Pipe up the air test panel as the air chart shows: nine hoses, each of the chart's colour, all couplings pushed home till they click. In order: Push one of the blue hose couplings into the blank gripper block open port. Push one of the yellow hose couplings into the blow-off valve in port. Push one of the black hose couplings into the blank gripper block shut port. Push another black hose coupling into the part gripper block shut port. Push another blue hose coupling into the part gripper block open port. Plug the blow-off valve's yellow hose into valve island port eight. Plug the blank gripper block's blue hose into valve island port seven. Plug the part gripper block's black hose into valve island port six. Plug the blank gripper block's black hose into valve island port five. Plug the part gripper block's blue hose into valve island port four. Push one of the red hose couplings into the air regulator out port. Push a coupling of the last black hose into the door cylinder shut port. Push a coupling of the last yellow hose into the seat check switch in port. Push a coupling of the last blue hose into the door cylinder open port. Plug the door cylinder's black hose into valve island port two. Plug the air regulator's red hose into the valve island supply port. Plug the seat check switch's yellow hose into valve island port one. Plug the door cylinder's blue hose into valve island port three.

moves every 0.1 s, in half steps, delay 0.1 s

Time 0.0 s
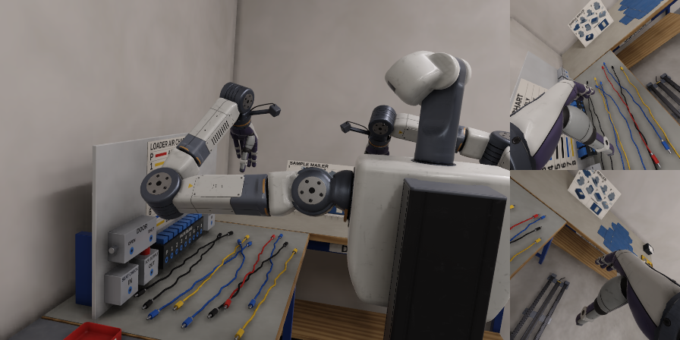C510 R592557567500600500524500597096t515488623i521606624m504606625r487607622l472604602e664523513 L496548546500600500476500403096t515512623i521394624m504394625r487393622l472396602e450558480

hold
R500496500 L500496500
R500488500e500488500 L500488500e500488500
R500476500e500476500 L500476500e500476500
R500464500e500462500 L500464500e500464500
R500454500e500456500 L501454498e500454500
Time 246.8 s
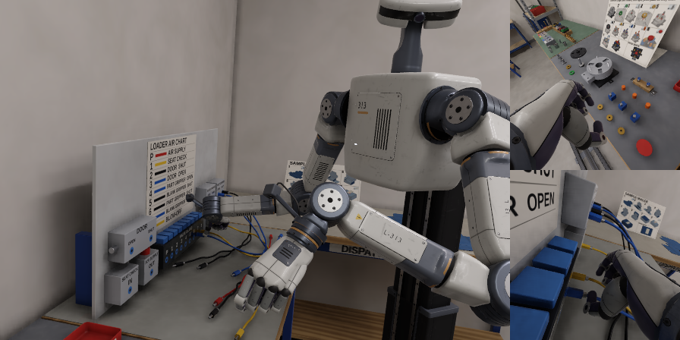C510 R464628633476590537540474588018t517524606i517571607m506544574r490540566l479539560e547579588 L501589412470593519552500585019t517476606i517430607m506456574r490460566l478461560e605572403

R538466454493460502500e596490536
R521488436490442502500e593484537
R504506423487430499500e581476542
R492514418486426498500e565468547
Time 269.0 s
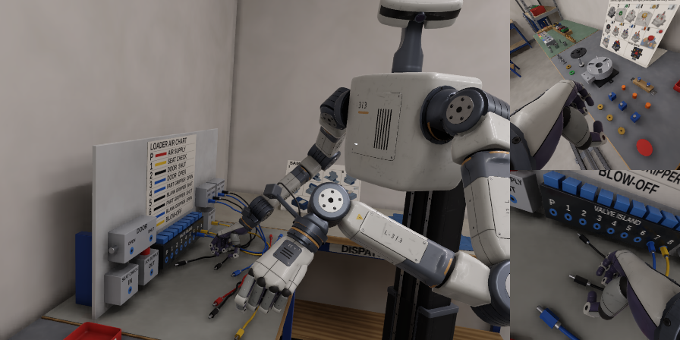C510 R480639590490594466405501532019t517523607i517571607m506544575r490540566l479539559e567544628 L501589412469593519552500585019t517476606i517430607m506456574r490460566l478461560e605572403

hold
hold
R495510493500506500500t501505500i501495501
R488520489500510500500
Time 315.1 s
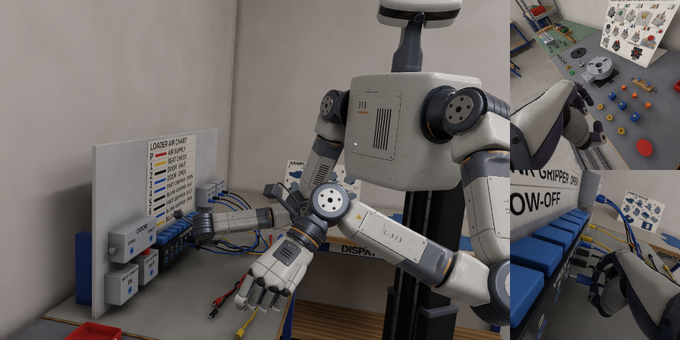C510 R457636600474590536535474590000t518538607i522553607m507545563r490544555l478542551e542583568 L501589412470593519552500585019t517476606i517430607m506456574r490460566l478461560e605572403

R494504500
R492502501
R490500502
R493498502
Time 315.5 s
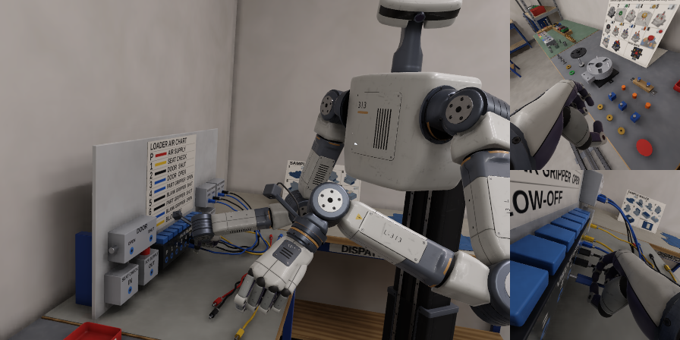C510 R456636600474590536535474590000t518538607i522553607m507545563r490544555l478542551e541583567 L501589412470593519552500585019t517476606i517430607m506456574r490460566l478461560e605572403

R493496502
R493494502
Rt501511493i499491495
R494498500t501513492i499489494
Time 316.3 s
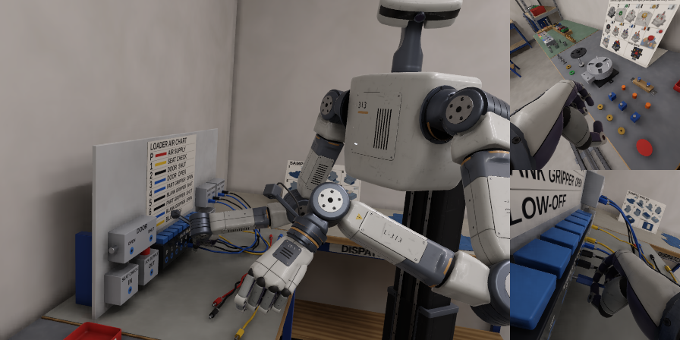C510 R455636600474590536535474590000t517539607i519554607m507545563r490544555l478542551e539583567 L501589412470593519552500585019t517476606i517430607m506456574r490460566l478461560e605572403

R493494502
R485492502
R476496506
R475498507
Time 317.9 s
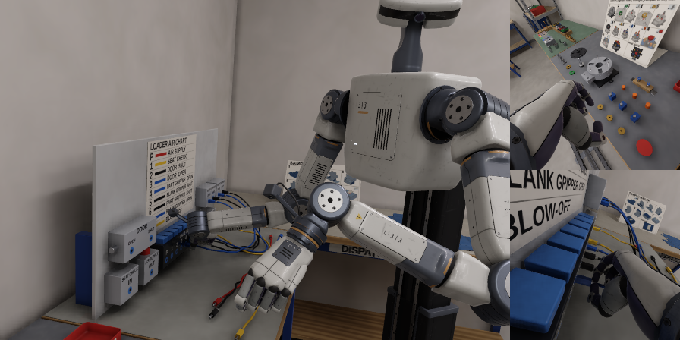C510 R453635600474590536535474590000t518539607i523553608m507546562r490544555l477542550e538582567 L501589412470593519552500585019t517476606i517430607m506456574r490460566l478461560e605572403

Rt498494498i494507499m500499506r500497506l502497504
Rt498487500i494516500m500499508r500497510l501497509
Rt499485500i496517501
Rt500490501i498511501m499500506
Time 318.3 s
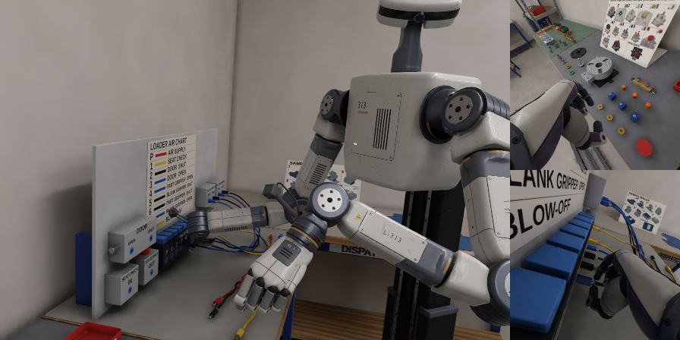C510 R453635600474590536535474590009t517530607i519564607m507544569r490540563l479539557e538582567 L501589412470593519552500585019t517476606i517430607m506456574r490460566l478461560e605572403

Rt500497499i499504500m499499505r500500502
hold
Rm500500501
R500496503e504500511
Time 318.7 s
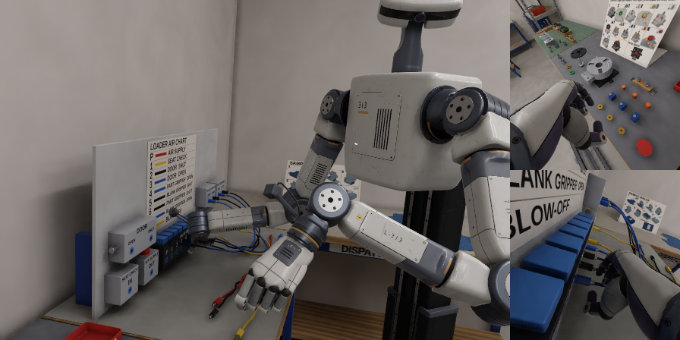C510 R453635600474590536535474590018t517524606i517571608m506543574r490540566l478539559e538582567 L501589412470593519552500585019t517476606i517430607m506456574r490460566l478461560e605572403

R506490505
R511482509
R516474509
R522464509
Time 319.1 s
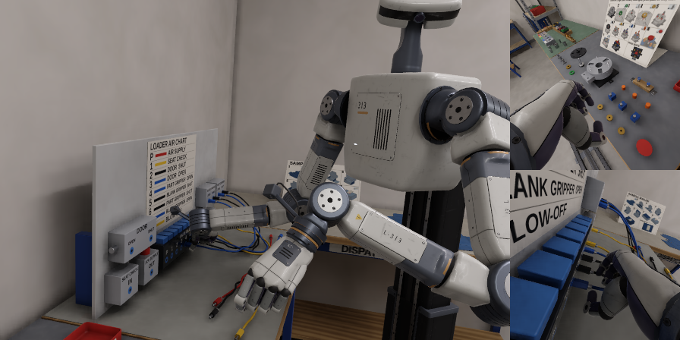C510 R455632601474590536535474590018t517524606i517571608m506544574r490540566l478539559e539582569 L501589412470593519552500585019t517476606i517430607m506456574r490460566l478461560e605572403

R529456504500498500500
R543450485497490500500
R555454458496478502500
R556470419493460502500e595506520
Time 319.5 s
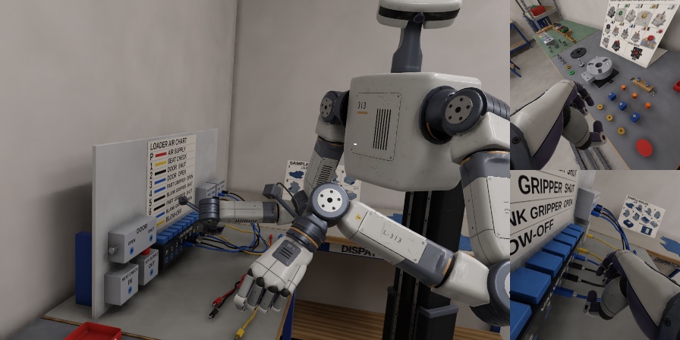C510 R461623600472590534531475592018t517524606i517571608m506544574r490540566l478539559e547584572 L501589412470593519552500585019t517476606i517430607m506456574r490460566l478461560e605572403

R548492391492444501500e595500522
R539508377487434499500e585494524
R535514376487430499500e576490529
R530514375487430497500e559486536
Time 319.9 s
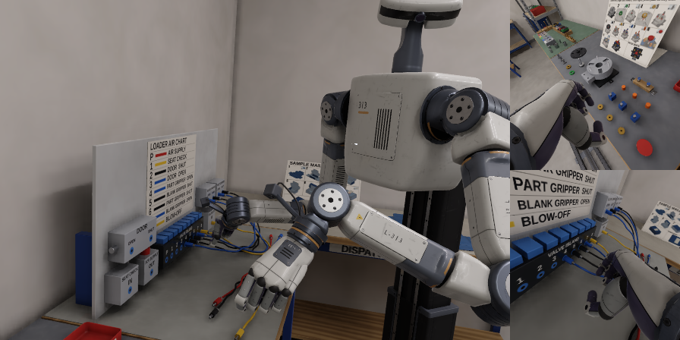C510 R470621578462591515495482598018t517524606i517571608m506544574r490540566l478539559e565584576 L501589412470593519552500585019t517476606i517430607m506456574r490460566l478461560e605572403

R530512375488430495500e542484537
R532510376488430495500e527482539
R532510376488430495500e514484539
R530510375488430492500e498486536
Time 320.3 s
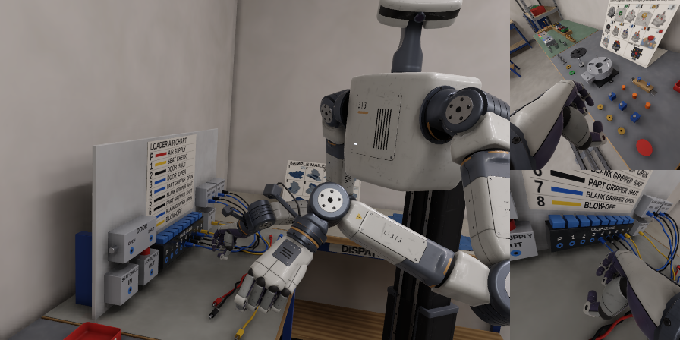C510 R476623552464593490449489586018t517524606i517571608m506544574r490540566l478539559e575581583 L501589412470593519552500585019t517476606i517430607m506456574r490460566l478461560e605572403

R532516373489430491500i500499500e482490529
R527536382492436491500e470496519
R521562401494444492500e465502509
R509572439495466493500e473504500
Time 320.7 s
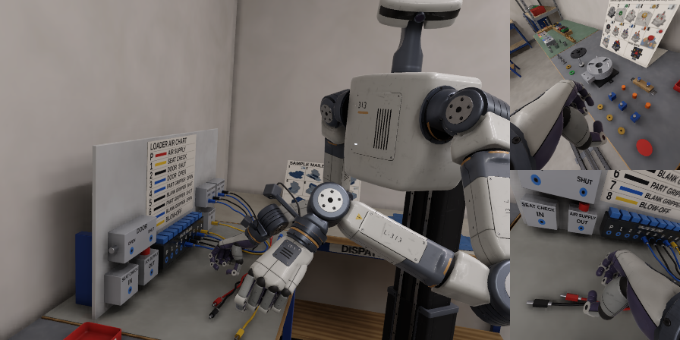C510 R483628527478593472417498555018t517524606i517570607m506544574r490540566l478539559e572579588 L501589412470593519552500585019t517476606i517430607m506456574r490460566l478461560e605572403

R503566473497484497500
R500542494
hold
R499502502
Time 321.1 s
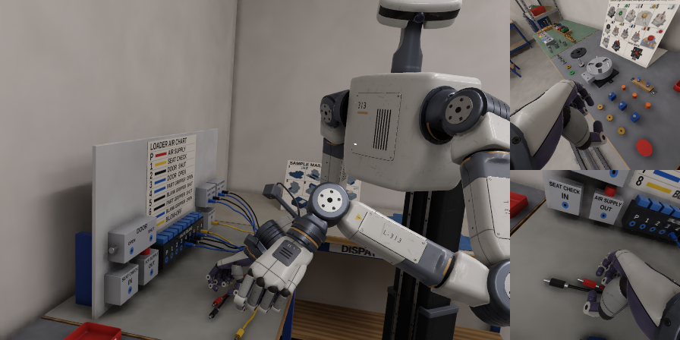C510 R484639522484593468411500545018t517524606i517570607m506544574r490540566l478539559e569580587 L501589412470593519552500585019t517476606i517430607m506456574r490460566l478461560e605572403

hold
hold
hold
R495510509496496489500t500504500i500495500
R490520518492494479500
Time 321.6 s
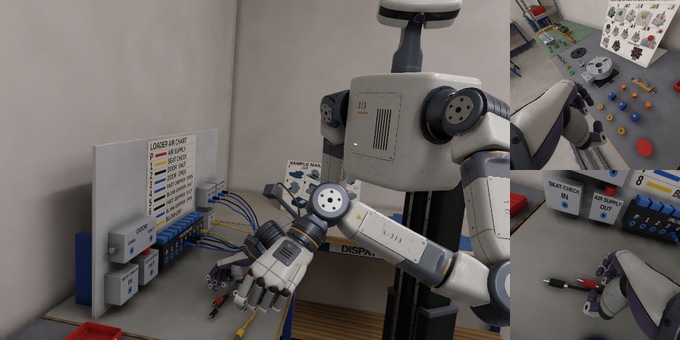C510 R483640522486593467411503545016t517525606i517569608m506544574r490540566l478539559e568580588 L501589412470593519552500585019t517476606i517430607m506456574r490460566l478461560e605572403

R484528524489492477500t500504500i500495500
R487532521489492477500i500497500
R490532515t500502500
R495526506498498493500i500499500
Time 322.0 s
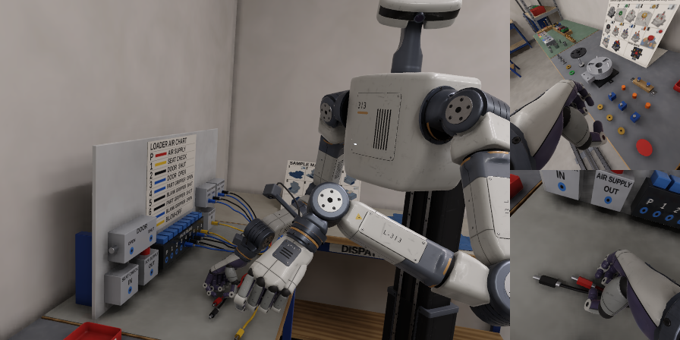C510 R481646526501592460410518540010t517529606i518564608m506544574r490540566l478539559e561578593 L501589412470593519552500585019t517476606i517430607m506456574r490460566l478461560e605572403

R502518501t500502499i501495498m500500499r500500499
R506516500500500497500t501508497i502492497m500500497r500500497l501501498
Rt501511495i502488495m500500497
Rt500499502i499504503m500500502r500500501l500500501
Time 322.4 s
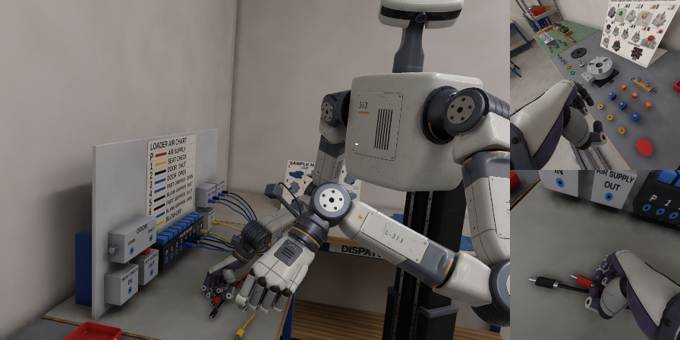C510 R481647526501592460410518540002t518534604i519558604m506544572r490540564l479539558e560578593 L502589412469593519552500585019t517476606i517430607m506456574r490460566l478461560e605572403

Rt499494503i497510505m500500502
Rt499492504i497513506m500500502
Rt499493504i497512506m500500501
Rt499495503i497512505
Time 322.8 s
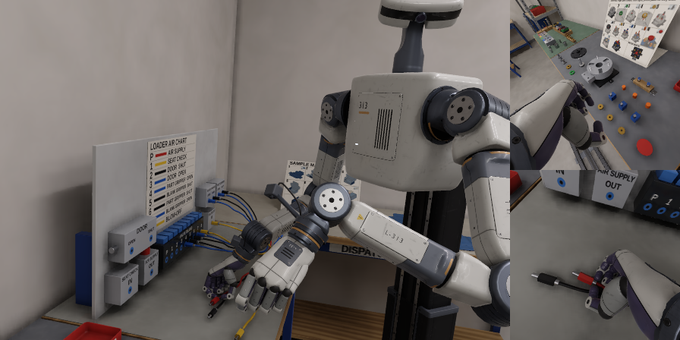C510 R481647526501592460410518539005t518531605i519559606m506544574r490540566l478539559e561578592 L502589412469593519552500585019t517476606i517430607m506456574r490460566l478461560e605572403

hold
Rt500497502i498511504
Ri498508504
Rt500504500i500499502
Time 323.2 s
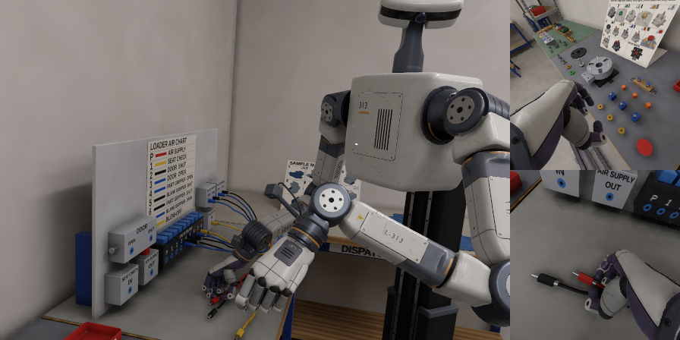C510 R481646526501592460410518539008t517529607i518562607m506543574r490540566l478539560e561578593 L502589412469593519552500585019t517476606i517430607m506456574r490460566l478461560e605572403

Ri500497501
Rt500505499i500496501
Rt500499499i500496500
Ri500496500
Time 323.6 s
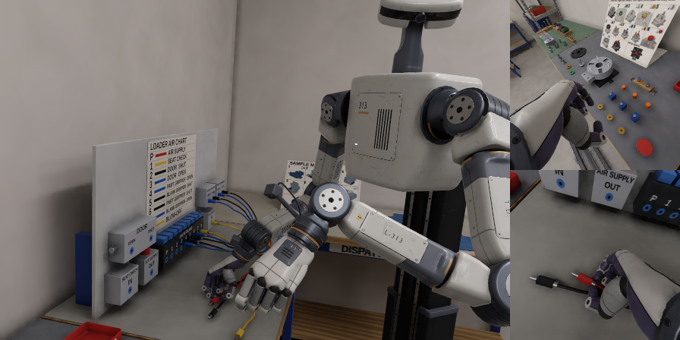C510 R481646526501592460410518540005t518532607i518559607m506543574r490540566l478539560e560578593 L501589412469593519552500585019t517476606i517430607m506456574r490460566l478461560e605572403

Ri501496501
Ri500496501
Ri500496501
Ri500496500
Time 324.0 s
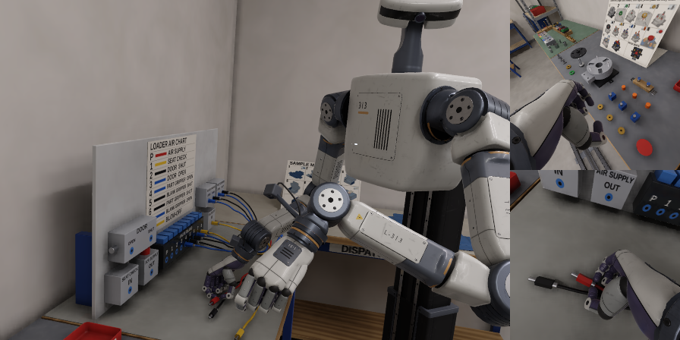C510 R480647526500592460410518540004t518530606i519555607m506543574r490540566l478539560e560578593 L501589412470593519552500585019t517476606i517430607m506456574r490460566l478461560e605572403

R508514499i500496500
Ri500496500
Ri500497500
Ri500497500
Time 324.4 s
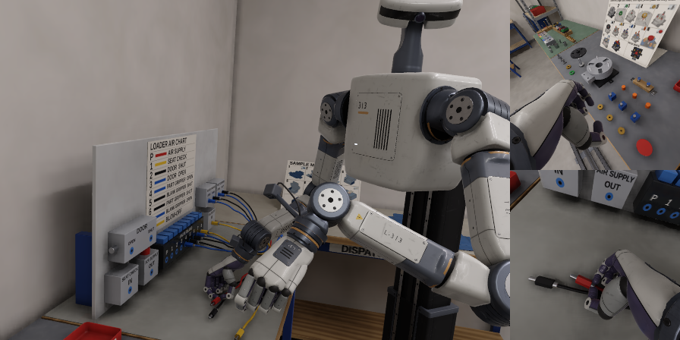C510 R481647526501592460410518540001t518530605i519550607m506543574r490540566l478539560e560578593 L501589412470593519552500585019t517476606i517430607m506456574r490460566l478461560e605572403

Rt500505499i501497498m500500499r500500499l501500499
Rt500512496i502491494m500500497r500500497l501500497
Rt501519492i503486489
Rt501519491i503484488m500500497r500500497l501500497
